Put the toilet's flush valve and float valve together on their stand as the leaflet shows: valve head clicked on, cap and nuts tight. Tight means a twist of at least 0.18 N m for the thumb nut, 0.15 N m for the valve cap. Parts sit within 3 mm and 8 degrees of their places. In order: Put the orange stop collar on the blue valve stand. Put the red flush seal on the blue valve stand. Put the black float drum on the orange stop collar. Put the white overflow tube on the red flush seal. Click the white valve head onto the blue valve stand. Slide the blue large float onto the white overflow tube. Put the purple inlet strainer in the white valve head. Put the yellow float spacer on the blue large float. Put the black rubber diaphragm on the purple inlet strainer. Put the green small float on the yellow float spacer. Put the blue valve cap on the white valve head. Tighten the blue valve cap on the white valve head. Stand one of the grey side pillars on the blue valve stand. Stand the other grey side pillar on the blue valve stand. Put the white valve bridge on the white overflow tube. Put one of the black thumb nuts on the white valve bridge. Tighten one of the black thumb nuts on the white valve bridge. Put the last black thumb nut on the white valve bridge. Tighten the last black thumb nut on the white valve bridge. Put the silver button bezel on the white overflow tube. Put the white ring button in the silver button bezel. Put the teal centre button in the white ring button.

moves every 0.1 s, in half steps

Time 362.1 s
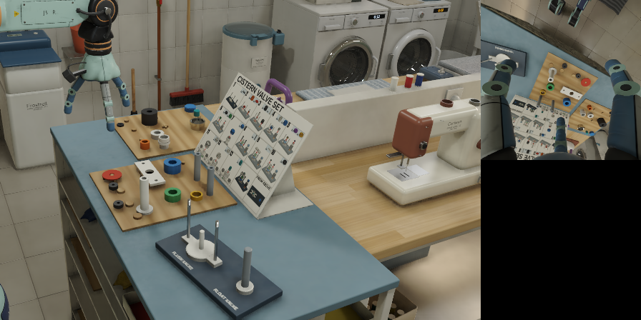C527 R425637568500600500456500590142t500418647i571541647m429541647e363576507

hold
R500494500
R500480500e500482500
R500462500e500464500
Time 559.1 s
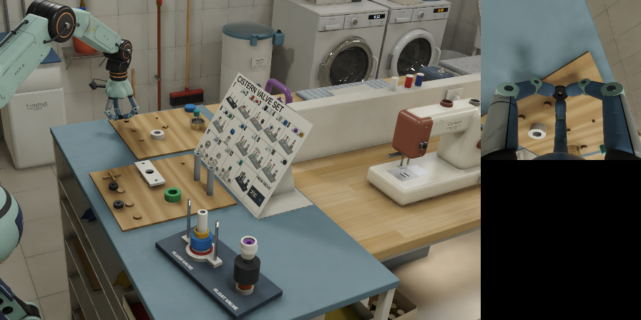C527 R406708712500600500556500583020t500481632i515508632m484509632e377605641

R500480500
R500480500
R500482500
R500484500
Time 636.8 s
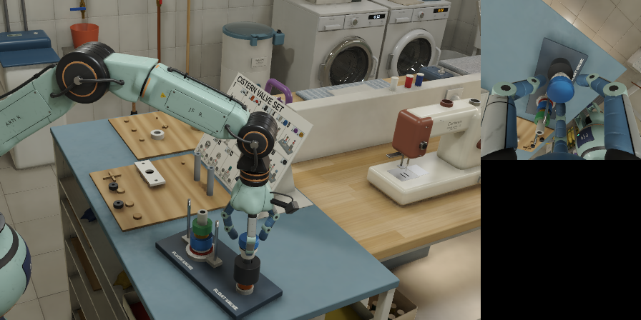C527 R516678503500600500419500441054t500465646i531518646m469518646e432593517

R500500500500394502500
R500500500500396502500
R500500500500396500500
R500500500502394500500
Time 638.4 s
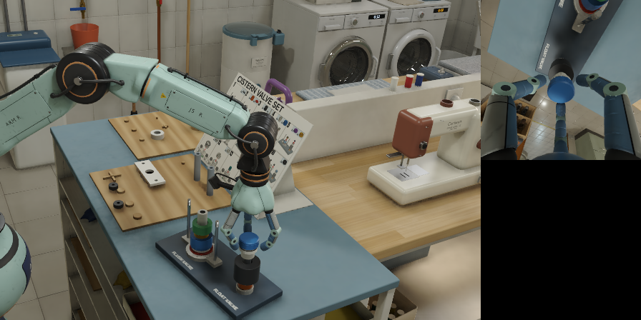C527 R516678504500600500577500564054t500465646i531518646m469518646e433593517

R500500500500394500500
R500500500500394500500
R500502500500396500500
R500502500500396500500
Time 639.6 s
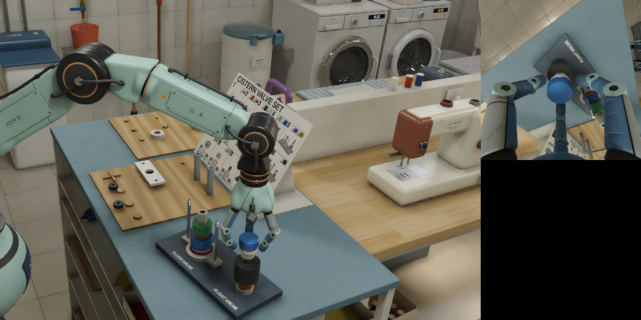C527 R515678503500600500414500552054t500465646i531518646m469518646e433594517

R500500500500490500500
hold
hold
Rt500504500i496498500m503498500
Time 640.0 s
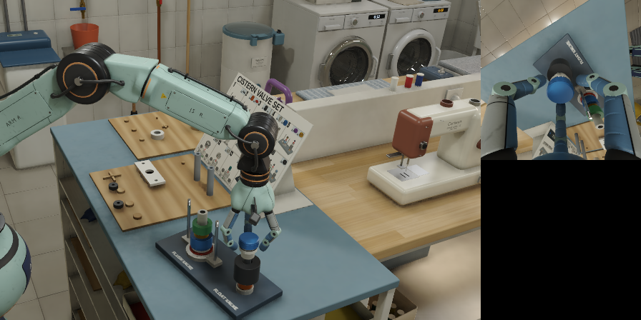C527 R515678503500600500412500548054t500465646i531518646m469518646e433594517

hold
Ri496498500m504498500
Rt500504500i496498500m503498500
Ri496498501m503498501
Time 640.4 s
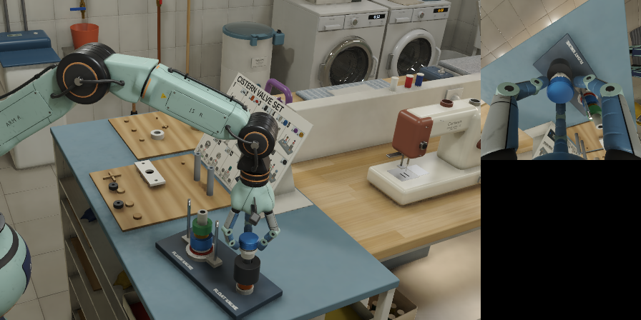C527 R515678503500600500412500548044t500470646i526515646m473515646e433594517

Rt500503501i496498501m503498501
Rt500499500i496497500m504498500
Rt500498500i495496499m502499500
Rt500504499i496497498m504498498
Rt500511497i487493494m513493495
Rt500517494i480489489m520489490
Rt500518493i477487488m523487489
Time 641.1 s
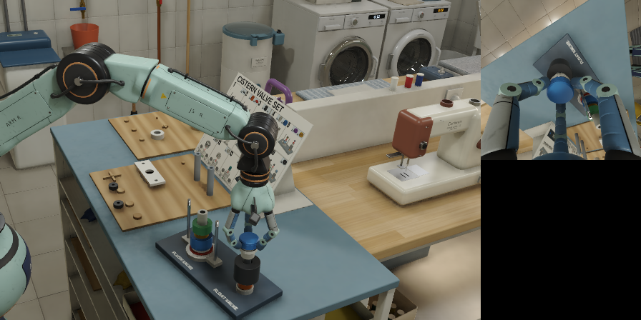C527 R515678503500600500412500548038t500472646i522513647m476514646e433594517

Rt500513495i483490492m517490492
Rt500512496i484491493m516491493
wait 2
R500500500500502500500
R500502500500506500500
R500502500500510500500
R500504500500514500500
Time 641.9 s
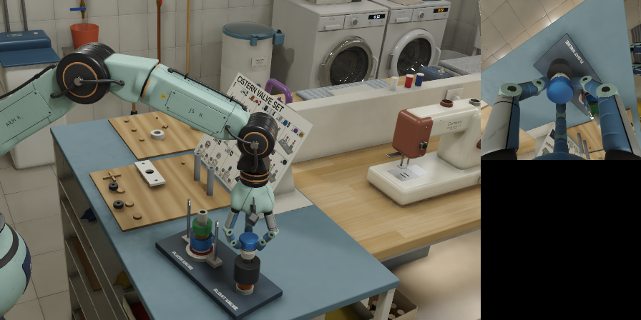C527 R515678503500600500414500550037t500473646i522513646m476514646e433594517

R500504500500518500500
R500504500500522500500t500514495i482490491m518490492
R502502500500524500500t500516494i479489490m520489491
R502502500500524500500t500517493i477488488m522488489
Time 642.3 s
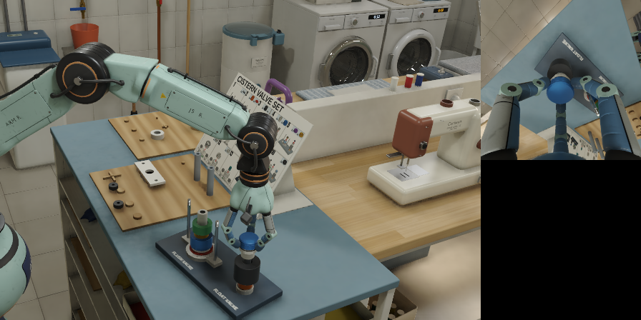C527 R515678503500600500423500564037t500473646i522513646m477514646e433594517

R500504500500522500500
R500504500500522500500
R500502500500524500500
R500502500500524500500
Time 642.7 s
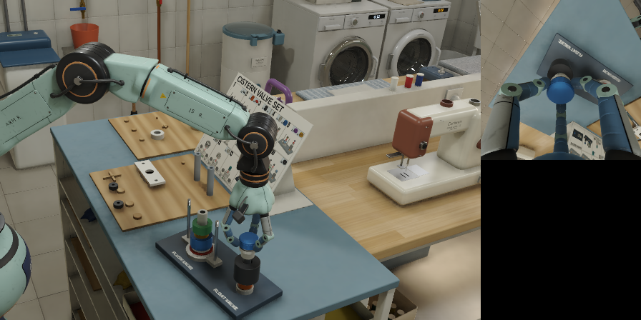C527 R515678503501600500435501576037t500473646i522513646m477514646e432593517

R500502500500524500500
R500502500500522500500t500515494i480489490m520488491
R502504500500522500500t500516493i478488488m522487489
R502502500500522500500
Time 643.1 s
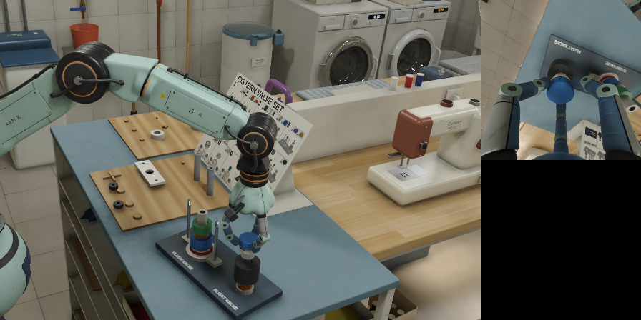C527 R515678503501600500450501586037t500473646i522513646m477514646e433593517

R500502500500524500500i478488489
R500502500500524500500
R502502500500522500500
R502502498500522500500
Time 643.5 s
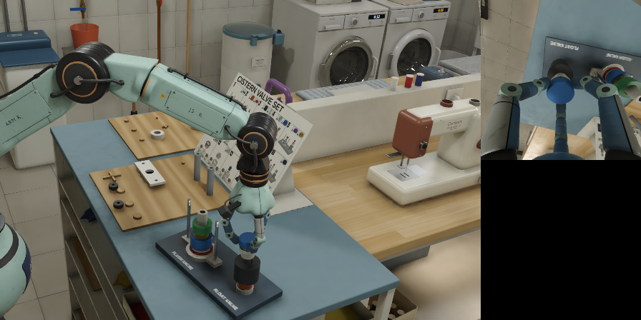C527 R515678504501600500466501594037t500473646i522513646m477514646e432593517

R500502498500524500500
R500504500500524500500
R502502500500522500500
R502502498500522500500
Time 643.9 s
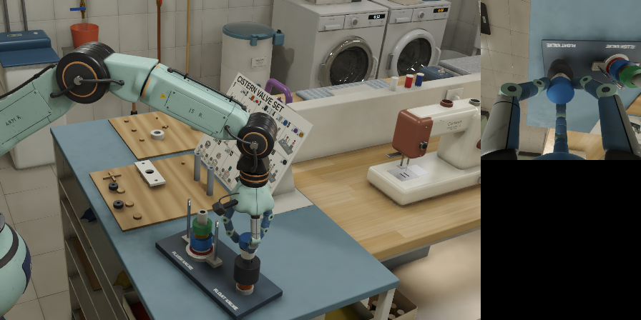C527 R515678504500600500482500598037t500473646i522513646m477514646e433593517

R502502498500522500500
R500502498500524500500
R500502498500524500500
R502502498500522500500
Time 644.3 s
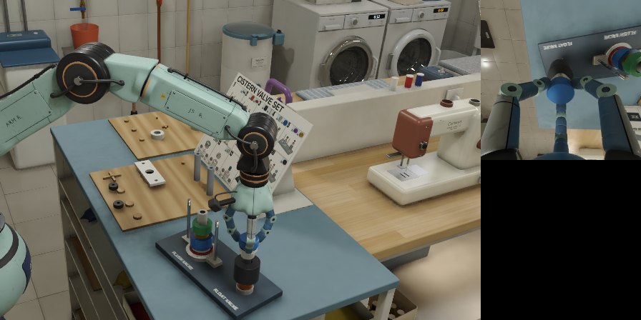C527 R515678504500600500500500600037t500474646i522513646m477514646e433593517

R502502498500522500500
R502502498500524500500
R502502498500524500500
R500502498500522500500
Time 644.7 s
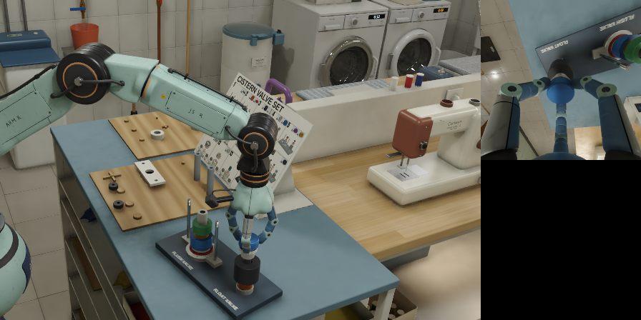C527 R515678504500600500518500598037t500474646i522513646m477514646e433594517

R500502498500522500500
R502502498500522500500
R502502498500522500500
R500502498500522500500
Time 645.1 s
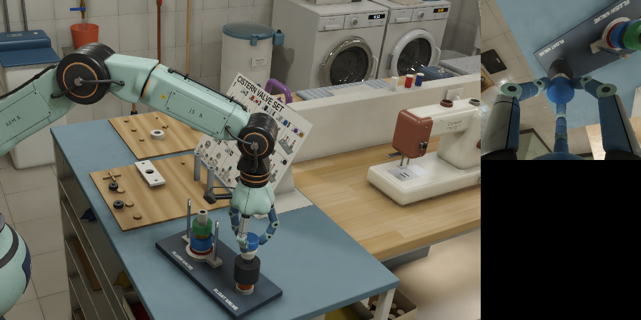C527 R515678504500600500534500594037t500474646i522513646m477514646e433594517

R500502498500524500500
R502502498500524500500
R502502498500522500500
R500502498500522500500i477489489m522488489
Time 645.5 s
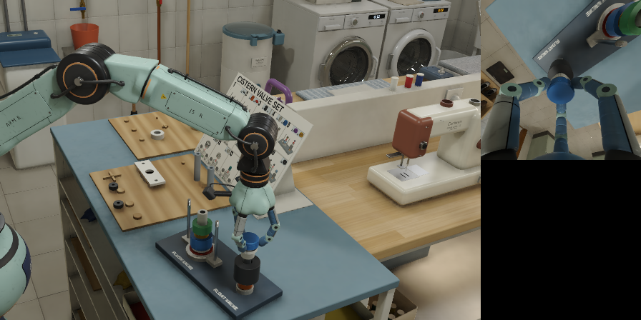C527 R515678504500600500548500588037t500474646i522513646m477514646e433594517

R500502498500522500500
R500502498500524500500
R502502498500524500500
R502502498500522500500
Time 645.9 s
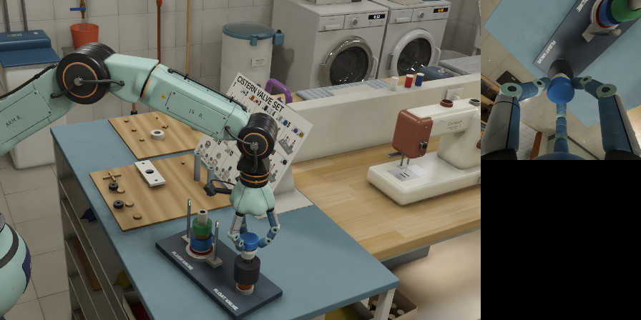C527 R515678504500600500563500578037t500474646i522514646m477515646e433594517

R500502498498522500500
R500502498498524500500
R502502498500524500500
R500502498500522500500
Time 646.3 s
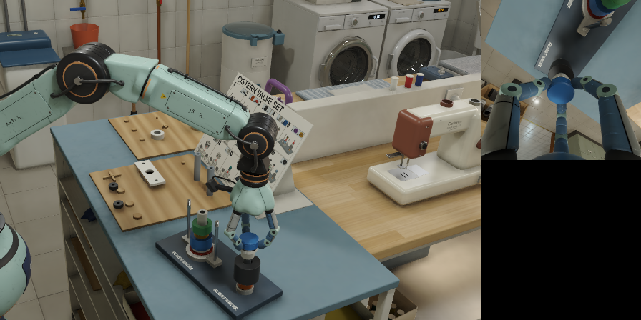C527 R515678504500600500577500564037t500474646i522514646m477515646e433594517

R500502498500522500500
R500502498500522500500
R500502498500522500500
R500502498500524500500
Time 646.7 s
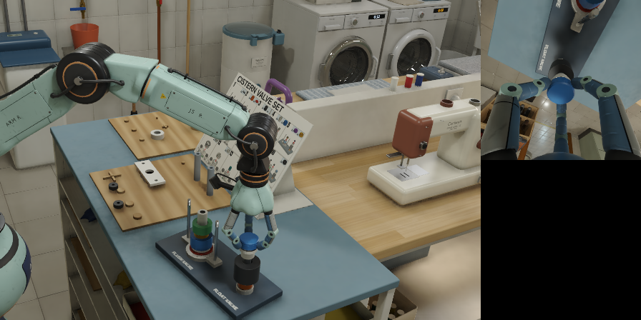C527 R515678504500600500586500551037t500474646i522514646m477515646e433593517

R500502498500524500500
R500502498500522500500
R500502498500522500500
R500504498500524500500
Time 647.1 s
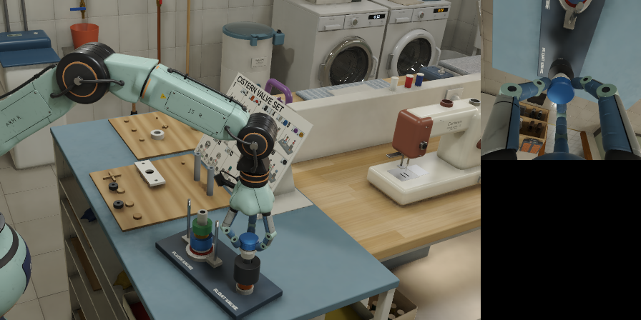C527 R516678504500600500594500535037t500474646i522514646m477515646e433593517

R500502498500524500500
R500502498500522502500
R500502498500522502500
R500502498500522500500
